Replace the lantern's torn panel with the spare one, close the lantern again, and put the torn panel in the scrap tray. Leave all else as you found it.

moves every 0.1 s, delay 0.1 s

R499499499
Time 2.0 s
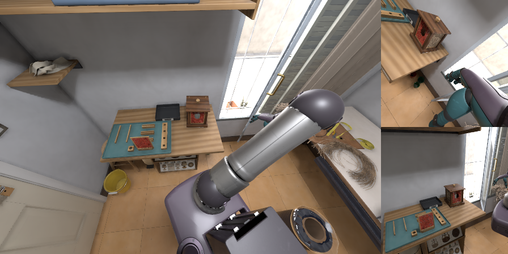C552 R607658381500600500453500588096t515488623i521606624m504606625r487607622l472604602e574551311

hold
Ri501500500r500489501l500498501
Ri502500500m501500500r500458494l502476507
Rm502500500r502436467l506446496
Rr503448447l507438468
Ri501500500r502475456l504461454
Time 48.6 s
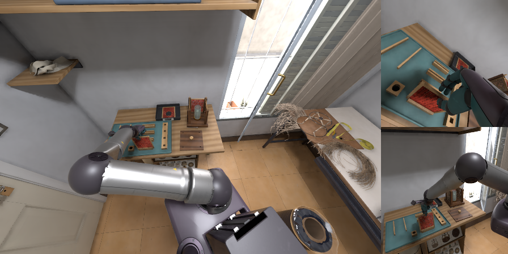C552 R412684371500600500491500600013t516533625i524561626m506561626r490540566l478539560e440581275

Rt499505499i500492499m500494499
Rt500505499m500494499
Rt501505498i499497498m500498498
Rt501512496i498495498m500496498r500500498l501500498
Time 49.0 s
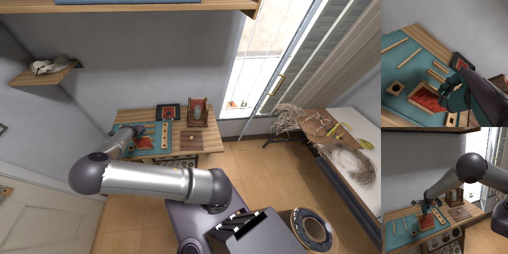C552 R412684371500600500491500600003t515536625i525554626m506554626r490540566l478539560e440581275

Rt502519493i497493497m499494496r500500497
Rm499493496l501500497
Ri498490496m499492496r500500497l501500497
Rr500500497
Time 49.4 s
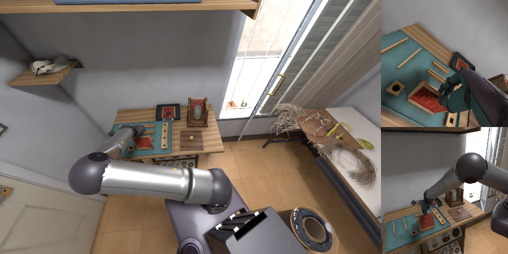C552 R412684371500600500491500600001t515538624i523554626m506554625r490540563l479539558e440581275

Rl500500498
Rr500500497l500500498
R501495499
R501491499r500501497l500501498
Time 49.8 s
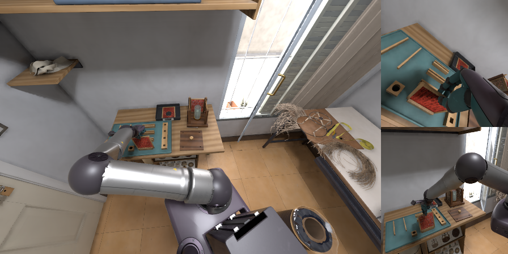C552 R412684371500600500491500600001t515538624i524554626m506554625r490540560l479539554e440581275

R502484500
R502479500
R502472500r499501499l500501498
R502467500
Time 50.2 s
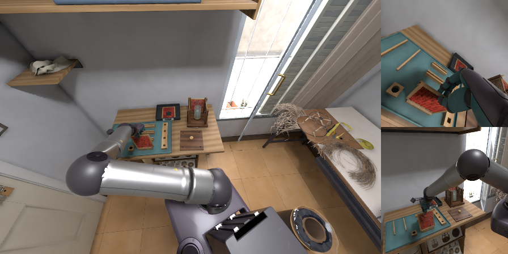C552 R412678371500600500491500600001t515538624i524554626m506554625r490541557l479540552e442577274

R504461502
R508457504500501501500r500501499l500501499
R515456508
R522456512
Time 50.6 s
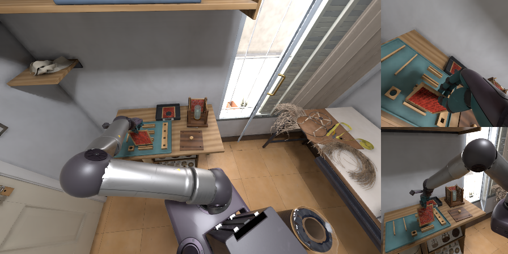C552 R413666372500600500491500600001t515538624i524554626m506554625r490542556l478541551e445572272

R526457515500501500500
R529458517
R529459517
R530458517500501500500
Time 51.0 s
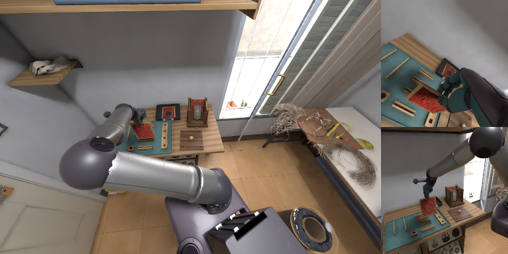C552 R422651377499600500492500600001t515538624i524554626m506554625r490542556l478542551e452562274

R530458517e517480505
R530458517
R530459516500501500500
R530459517
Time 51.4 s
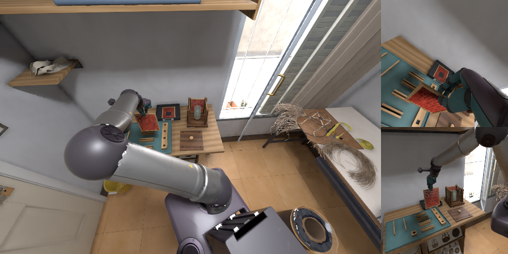C552 R430633389500600500492500600001t515538624i524554626m506554625r490542556l478542551e458550282

R533462518501502500500
R536467520
R540477522
R544486525500501500500
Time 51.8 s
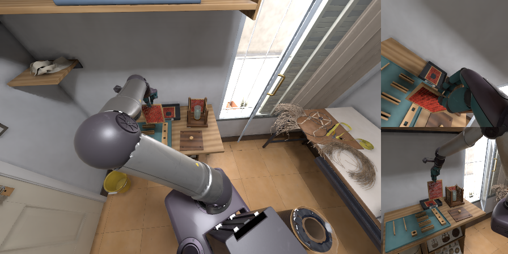C552 R441621396499600501494499600001t515538624i524554626m506554625r490542556l478542551e465544285

R546494526500501500500
R547497526500502500500
R547498525
R547498525
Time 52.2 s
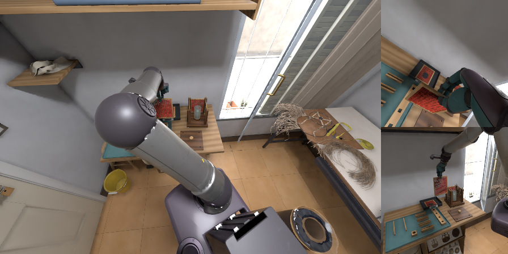C552 R457619405500600500496500600001t515538624i524554626m506554625r490542556l478542551e472540292

R547498525501501500500t503518493r500501500
R547498525e514499525
R546498525501502500500
R546498525
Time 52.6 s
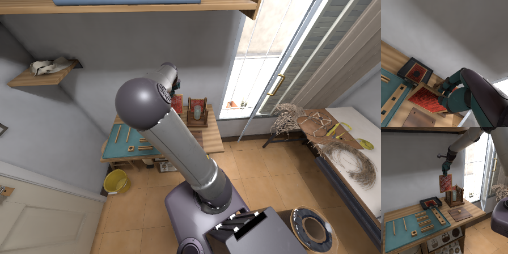C552 R472618414500600501497499600001t515538624i524554626m506554625r490543556l478542551e477538301

R547498525
R548498526500501500500
R548498526500501500500
R546498525500502500500
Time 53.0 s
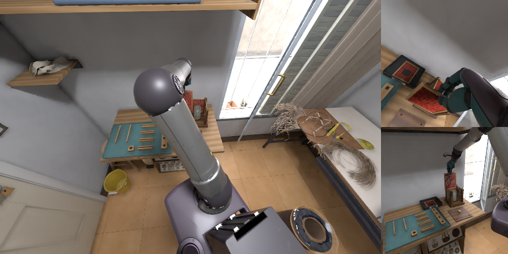C552 R488618423500600501498499600001t515538624i524554626m506554625r490543556l478542551e483538310

R545499524
R543500523
R539504520501501501500
R533508517e512509522
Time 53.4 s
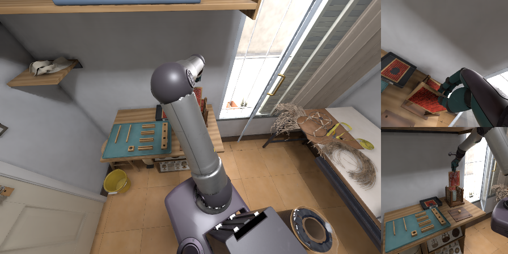C552 R503618432500600501500499600001t515538624i524554626m506554625r490543556l478542551e489540319

R526513511
R519514507
R514514503
R510511501
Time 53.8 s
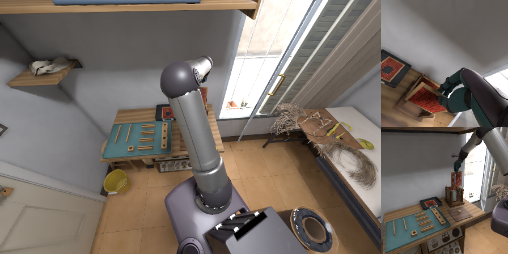C552 R515627431499600501501499600001t515538624i524554626m506554625r490543556l478542551e495547321

R506506500
hold
hold
hold
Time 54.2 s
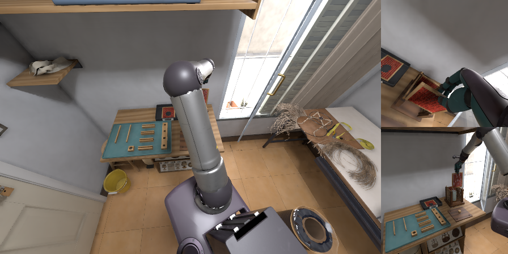C552 R517629431499600501501499600001t515538624i524554626m506554625r490543556l478542551e496548323

Ri497490496m500493497
hold
hold
R500500498
hold
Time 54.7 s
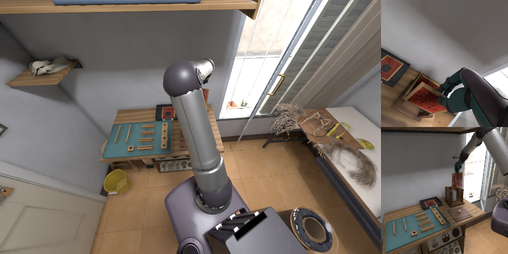C552 R517629431499600502501498600001t515538624i524554626m507555625r490543556l478542551e496548323

hold
hold
R501500499501501499500
hold
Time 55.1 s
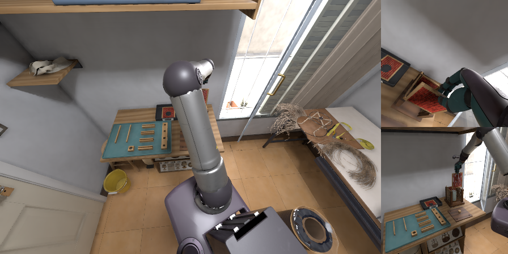C552 R516630431499600502501498600001t515538624i524554626m507555625r490543556l478542551e496548323

R501501498502501499500
R501501498503501499500
R500502498503502499500
R500503498503502499500
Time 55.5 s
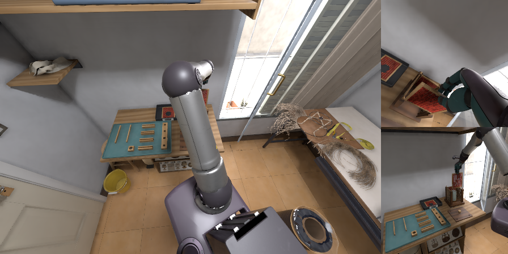C552 R517630431501600504502496600001t515538624i524554626m507555625r490543556l478542551e496548322

R500505499
R500507499
R501506499
R501505499t504517494
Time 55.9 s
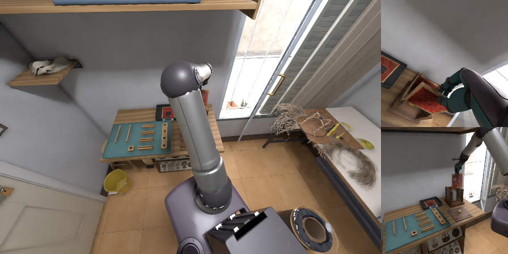C552 R513627436502600506503494600001t515538624i524554626m507555625r490543556l478542551e493543327

hold
hold
hold
R501501499
R501503499
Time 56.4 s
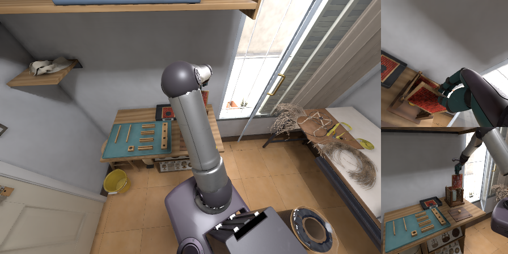C552 R516633431502600506504494600001t516538624i524554626m507555625r490543556l478542551e495548322

R501505499
R500506499
R501506498
R501505498
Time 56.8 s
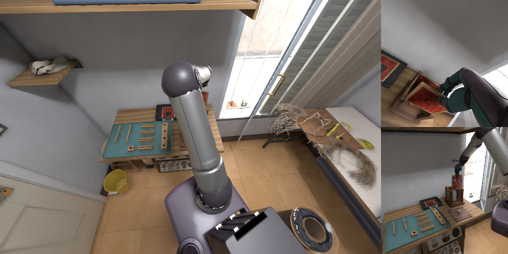C552 R516635431502600506504494600001t516538624i524554626m507555625r490543556l478542551e495548323

R502503498
R501501499
hold
hold
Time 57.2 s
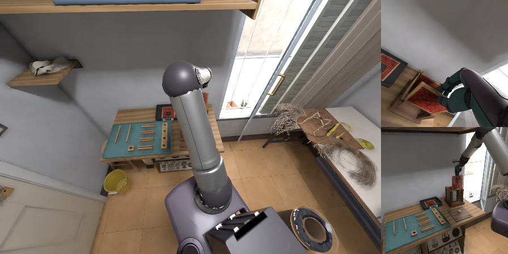C552 R517636431502600506504494600001t516538624i524554626m507555625r490543556l478542551e496548323

R500500500500499500500
R500501500
hold
R500500499500499500500
